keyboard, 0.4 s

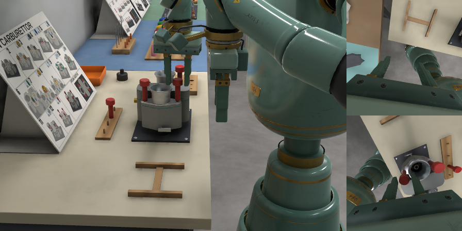R 9 376 1076, 0 100 0, -98 0 20, 36. L 90 335 802, 0 100 0, 6 0 100, 72. Base. Camera 529, 0 40 92, 100 1 0

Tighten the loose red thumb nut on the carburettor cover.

R> x14
